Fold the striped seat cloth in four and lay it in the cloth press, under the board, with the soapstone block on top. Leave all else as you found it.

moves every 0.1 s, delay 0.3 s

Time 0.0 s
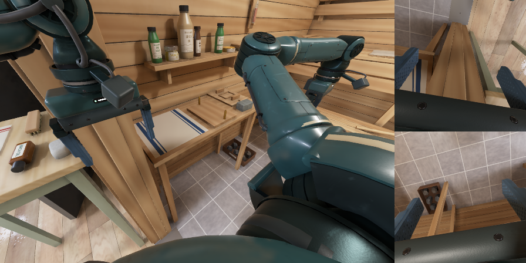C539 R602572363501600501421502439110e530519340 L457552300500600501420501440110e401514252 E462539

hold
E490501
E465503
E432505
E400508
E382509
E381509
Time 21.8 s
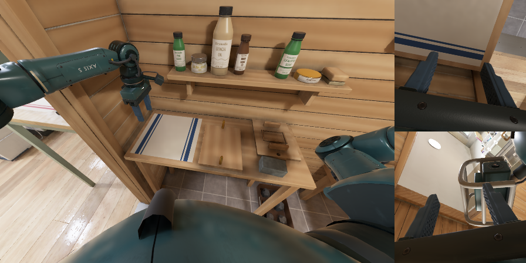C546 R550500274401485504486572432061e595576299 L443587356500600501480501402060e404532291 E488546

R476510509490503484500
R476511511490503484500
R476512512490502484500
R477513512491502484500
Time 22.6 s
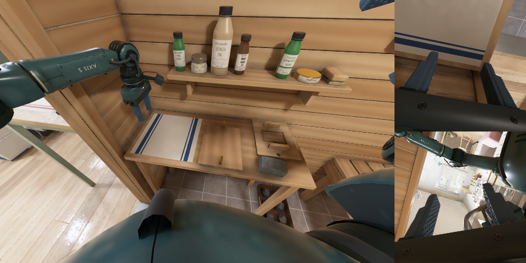C546 R529509282406534509510550414061e615553286 L443587356500600501480501402060e404532291 E488546

R479516515490502486500
R475517517490502484500
R473521519490502484500
R472524520490503484500
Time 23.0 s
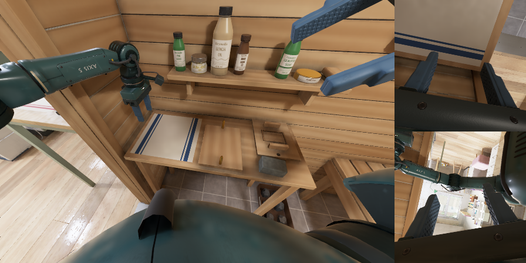C546 R521515287416554505517536408061e614541291 L443587356500600501480501402060e404532291 E488546

R473528522489504484500
R475531522490505485500e471492522
R475534522491506485500
R477537523492506485500
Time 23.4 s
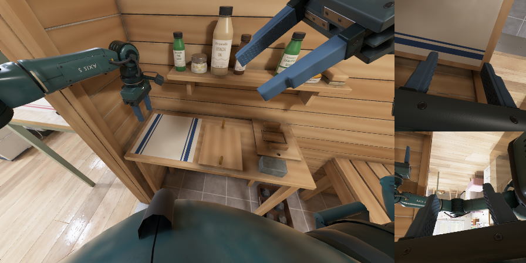C546 R510524295431572498520516403061e598536307 L443587356500600501480501402060e404532291 E488546

R480540525493507485500
R484541526495507486500
R488542526496507487500
R491543528497508487500e485507507
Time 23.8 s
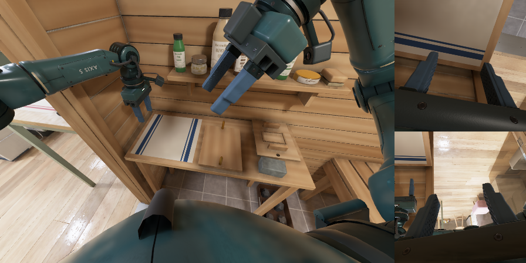C546 R499540305449585492513499401061e587537314 L443588356500600501480501402060e404533291 E488546

R494544530498508487500
R497544530500508487500
R501544529501507488500
R506546528502507487500
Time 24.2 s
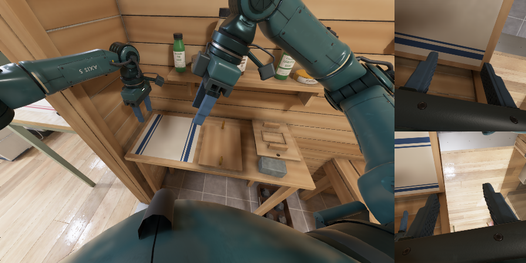C546 R494558316466594492501492400061e579540318 L443588356500600501480501402060e404533291 E488546

R510545527503507487500
R514545527504507487500
R517544527504506487500
R515534521503504490500
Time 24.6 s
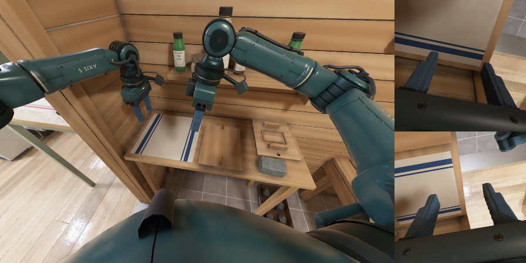C546 R496579330486599496488494401061e574545320 L443587356500600501480501402060e404532291 E488546

R507516511502502495500
hold
R500499500
hold
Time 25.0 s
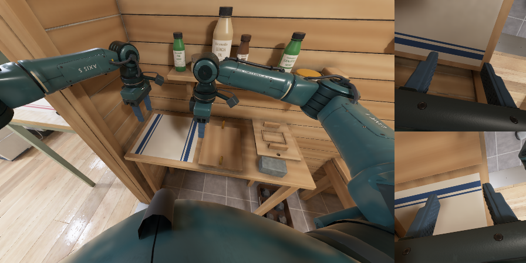C546 R501593338500600500481500402061e573548320 L443587356500600501480501402060e404532291 E488546

B504499500
B513494500
B522490500
B523490500
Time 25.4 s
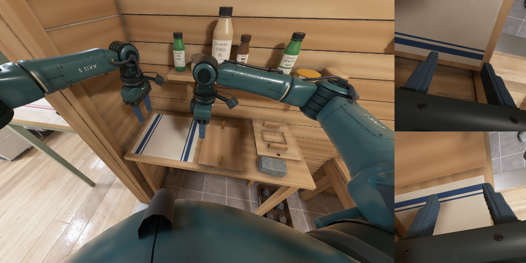C546 R501593339500600501481501402061e573548320 L443587356500600501480501402060e404532292 E488546

B514494500
hold
hold
hold
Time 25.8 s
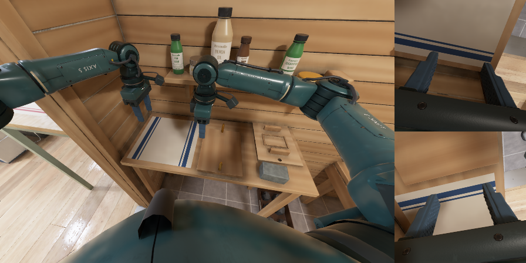C546 R501593338500600501481501402061e573548320 L443588356500600501480501402060e404532291 E488546

hold
hold
hold
R493510506 L498513503
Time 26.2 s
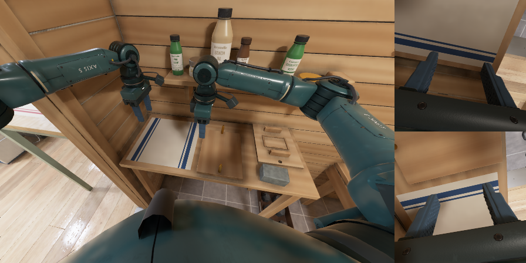C546 R501593339500600501481501402061e573548320 L443587356500600501480501402060e404532291 E488546

R486521512 L496525506
R484528515 L494531507
R486528515 L494529507
R486525514 L496529507
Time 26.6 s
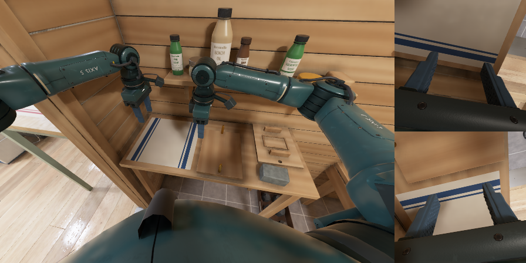C546 R499597341500600501481501402061e570550321 L442592357500600501480501402060e405535292 E488546

R486525514501499500500 L498529507
R485525515 L497529508500499500500
R484524514 L495529507
R484525514 L495529507
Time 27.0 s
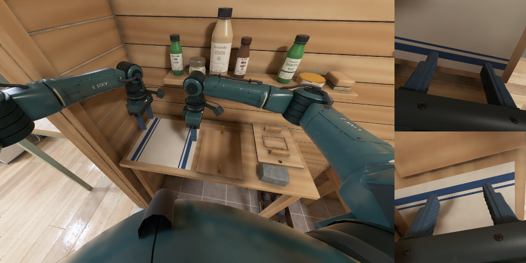C546 R493608347500600501482501402061e562555321 L440605360500600501480501402060e407542293 E488546

R485525514 L495527507
R486526514 L496526508
R486525512501500501500 L496525508
R491516507 L497516506
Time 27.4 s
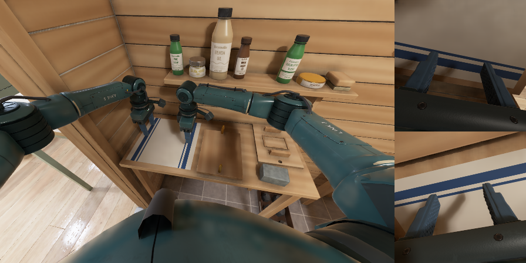C546 R486619353501600501482501402061e553560321 L438617363500600501481501402060e411548294 E488546

R497506502
hold
hold
R501501501 L500501500
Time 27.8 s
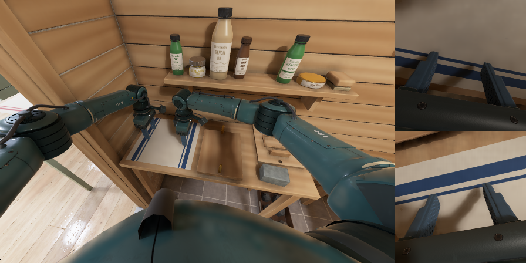C546 R482626356500600502482502402061e547563320 L437624365500600501481501402060e416553295 E488546

R501504501 L500505499
R501507501 L500509499
R500508501 L500511499
R499508500 L500510500
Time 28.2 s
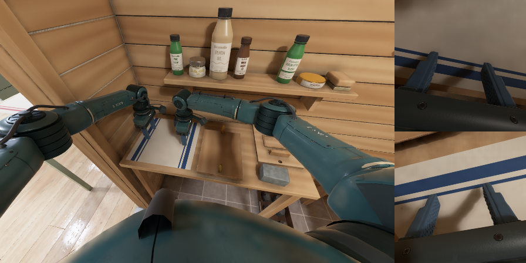C546 R482626357500600502482502402061e547563320 L437624365500600501481501402060e416553295 E488546

R499507500 L500508500
R500505500 L500505500
R500503500 L500504500
R500504500 L500504500
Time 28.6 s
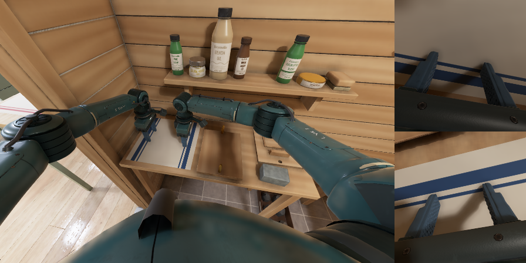C546 R482630357500600502482502402061e547565320 L437629365500600501481501402060e417555295 E488546

hold
hold
hold
hold
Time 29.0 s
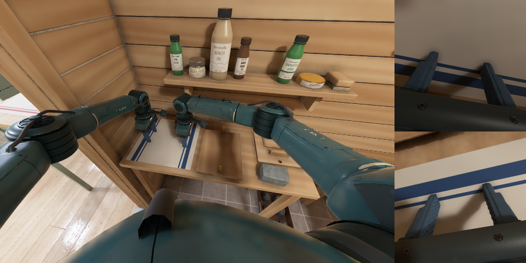C546 R482630357500600502482502402061e546565320 L437629365500600501481501402060e417556295 E488546

R500503500
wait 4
R500504500
R500504500499500500500
hold
L500505500
hold
hold
R500504500500499500493 L500504500500500500494
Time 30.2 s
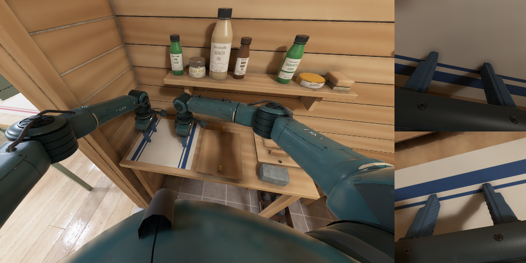C546 R482630357500600502482501402061e546565320 L437629365500600501481501402060e417556296 E488546

hold
R501504500499500500500
hold
R501504500500500500497 L500505500500500500496
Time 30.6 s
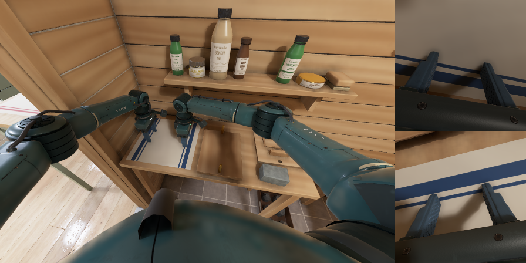C546 R482630357499600502483502401054e546565320 L437629365500600501481501402054e417556296 E488546

L500504500
hold
hold
R501504500499500499495 L500504500500499500495
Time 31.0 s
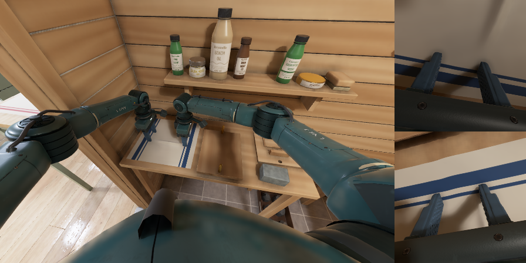C546 R482630357499600502483502401051e546565320 L437629365500600501481501402051e417556296 E488546

hold
L500505500
hold
R501504499500500500496 L500504500500500500496
hold
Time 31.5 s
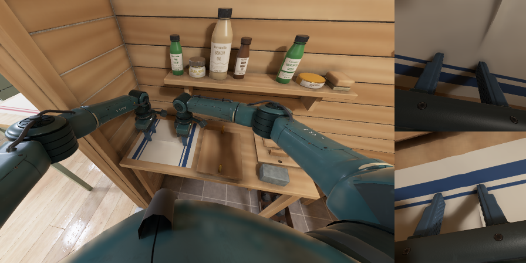C546 R482630357500600501483501401046e546565320 L437629365500600501481501402046e417556296 E488546

R500505500
hold
R501504500499500500496 L500505500499500500495
hold
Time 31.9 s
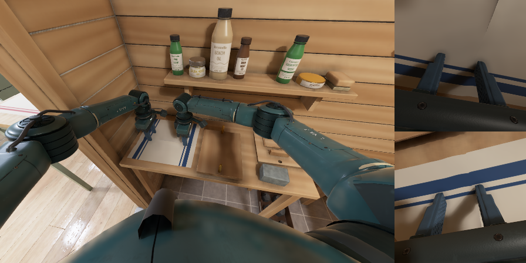C546 R482630357499600502483502401042e546565320 L437629365500600501481501402042e417556296 E488546

hold
hold
R500505499500501500495 L500504499500500500496
hold
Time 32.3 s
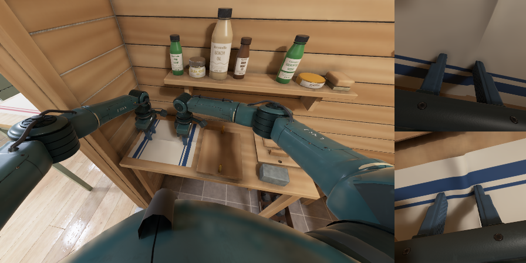C546 R482630357499600501483501401038e546565320 L437629365500600501481501402037e418556296 E488546

hold
R501504500
R501504500499500500496 L500505500499500500496
hold
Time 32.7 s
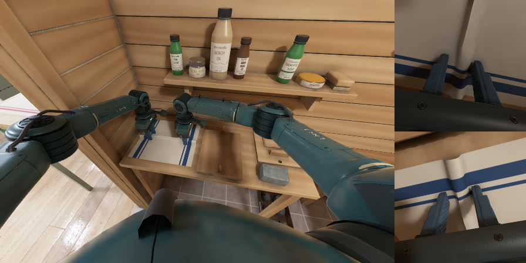C546 R482630357499600502482502402033e546565320 L437629365500600501481501402033e417556296 E488546

R500504499
L500504499
R500504499500500500495 L500504499500500500495
hold
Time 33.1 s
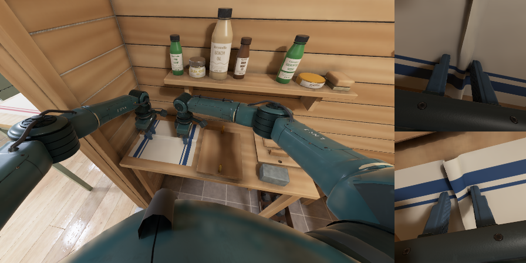C546 R482630357499600501482501402029e546565320 L437629365500600501481501402029e418556296 E488546

hold
hold
R500505500499500499496 L500505500499500500496
hold
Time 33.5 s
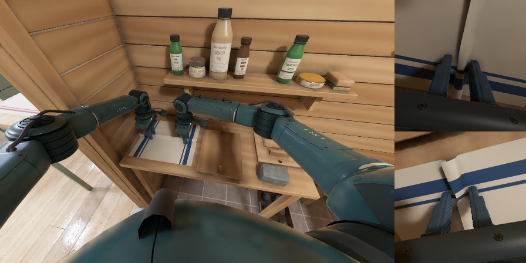C546 R482630357499600502482502402025e547565320 L437629365500600501481501402024e417556296 E488546

R500504500
hold
R501504500500500500495 L500504499500500500496
hold
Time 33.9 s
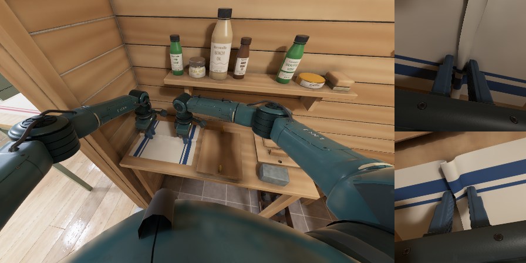C546 R482630357500600501482501402021e546565320 L437629365500600501481501402020e418556296 E488546

hold
hold
R501504500499500500496 L499505499499500500495
hold
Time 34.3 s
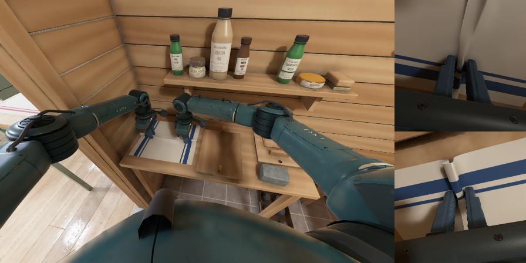C546 R482630357500600502482502402016e546565320 L437629365500600501481501402016e417556296 E488546

R500505499
hold
R501504499500500500497 L500504500500500500497
R501504499500500500505
R501504500499500500515 L500505499
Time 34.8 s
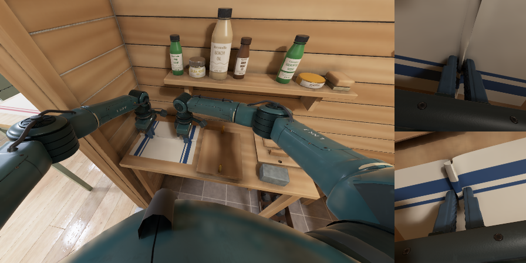C546 R482630357499600501482501402012e546565320 L437629365500600501481501402011e418556296 E488546

hold
R500505500500500500495 L500504499499500500497
R500505500500500500490
R500504500500500500490 L500505500500500500505
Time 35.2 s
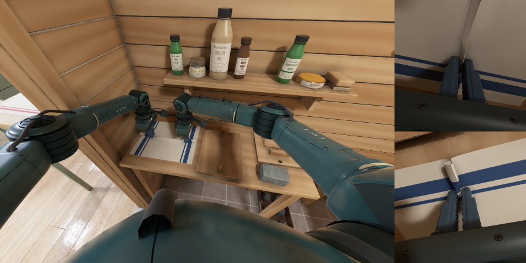C546 R482630357499600501483501402015e546565320 L437629365500600501481501402007e417556296 E488546

R501504500499500499494
hold
hold
R501504500500500500500 L500504500
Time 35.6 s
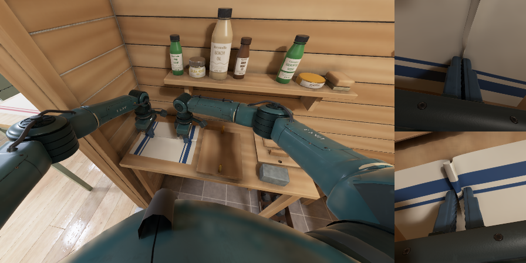C546 R482630357499600502483502402012e546565320 L437629365500600501481501402004e417556296 E488546

hold
hold
R500505499499500500504
R500504499499500500495 L500505499499500500495
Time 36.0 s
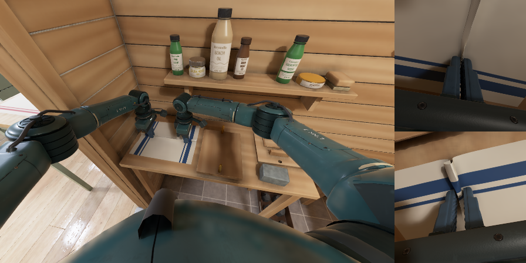C546 R482630357500600502483501402004e546565320 L437629365500600501481501402004e417556296 E488546

hold
hold
L500504499500500500500
R500505500
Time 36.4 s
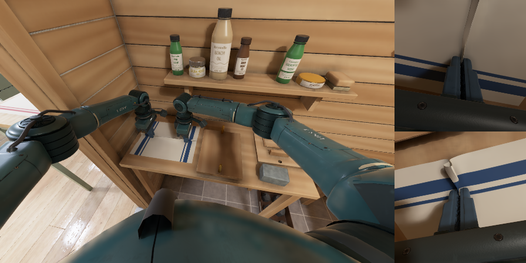C546 R482630357499600501483501401002e546565320 L437629365500600501481501402002e418556296 E488546

hold
L500505500
R501504500500500500500
hold
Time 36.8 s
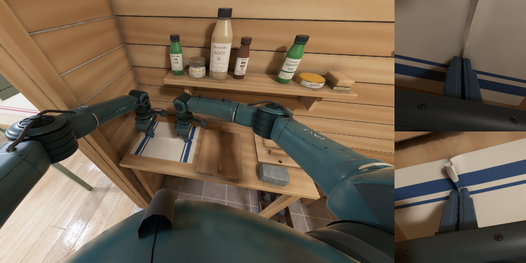C546 R482630357500600501483501401002e546565320 L437629365500600501481501402002e417556296 E488546

hold
R500501500 L499501499
R499498500 L499497499
R499495500 L499493500
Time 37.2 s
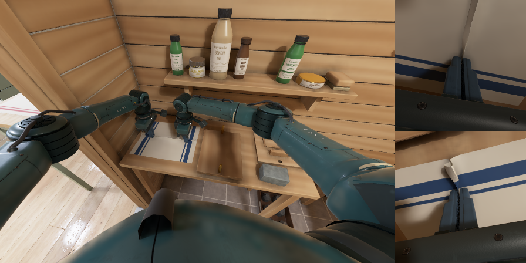C546 R482630357499600501483501401002e546565320 L437629365500600501481501402002e418556296 E488546

R500492500500501500500 L500490500
R502488500500501501500 L501488499500500501500
R502485499500500502500 L501485499500500502500
R502483499500500502500 L501484500500500503500
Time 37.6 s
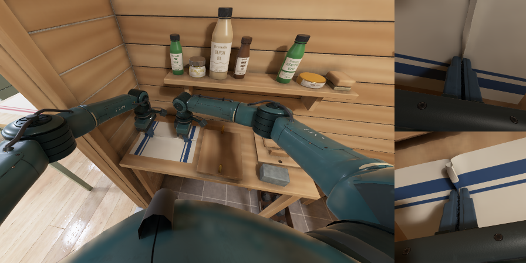C546 R482628357500600501483501402002e546564320 L437627365500600501481501402002e416554295 E488546

R502484499501500503500 L501485500500500503500
R501484499501500503500 L502486500501500503500
R502484499500500503500 L501485499501500503500
R501485499500500503500 L501484500500500503500
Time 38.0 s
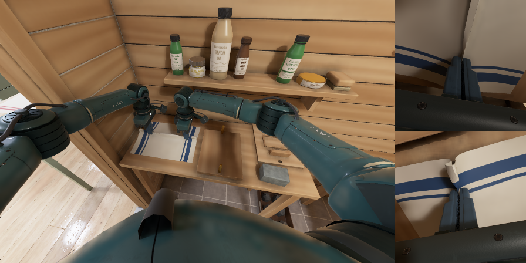C546 R483622357497600501482501402002e550562321 L438621365497600501481500402002e415550295 E488546

R501486500 L501484500500500503500
R500484500501500502500 L502484500501500503500
R500482499502500502500 L501484500502500503500
R501481499502500502500 L501483499502500502500
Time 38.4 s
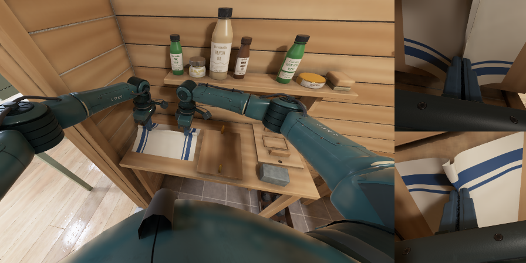C546 R483615356492600503482501402002e554560321 L438613365492600502481500402002e414546296 E488546

R502482500502500502500 L501482499502500502500
R501483500502500502500 L501483499502500502500
R501483499502500502500e508491501 L501484499502500502500
R501483499502501502500 L501484499502501502500
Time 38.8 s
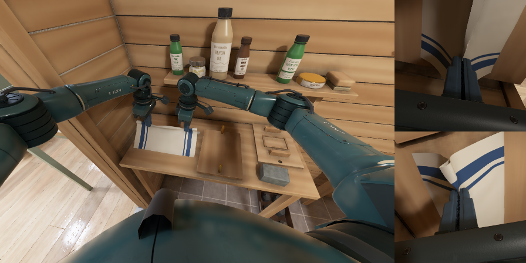C546 R484608356490599505482503402002e557557322 L439607364489599504481502402002e413542295 E488546

R501483499502501502500 L501482499503501502500
R501484499502500502500 L501482499
R501484500502500502500 L500483499502500501500
R500490500 L500490499501500501500
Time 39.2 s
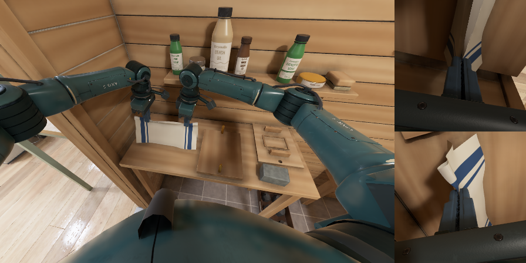C546 R484600356487599508481506402002e560554322 L439600364486599508480505402002e411537295 E488546

L500496499
hold
hold
R500500500501500500500
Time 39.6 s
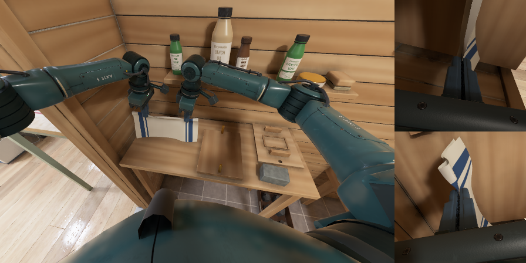C546 R484595356484598510481507402002e561552322 L439594363484598510480507402002e410534294 E488546

hold
hold
R500503498501500500500 L500503499502500500500
R500506497503500500500 L500506498503500500500
